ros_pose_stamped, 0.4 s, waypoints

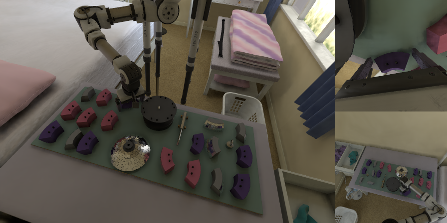R 601 -64 28, -16 -18 -97, 76 -65 0, 109. Base. Camera 1068 210 604, -63 -12 -76, -26 96 7
pose: {position: {x: 0.6008, y: -0.0639, z: 0.0278}, orientation: {x: 0.902, y: 0.414, z: -0.110, w: 0.051}}
gripper: {position: 0.1091}
base: {forward: 0.0000, left: 0.0000, turn_left: 0.000}

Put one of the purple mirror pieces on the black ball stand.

pose: {position: {x: 0.6006, y: -0.0652, z: 0.0240}, orientation: {x: 0.902, y: 0.414, z: -0.110, w: 0.051}}
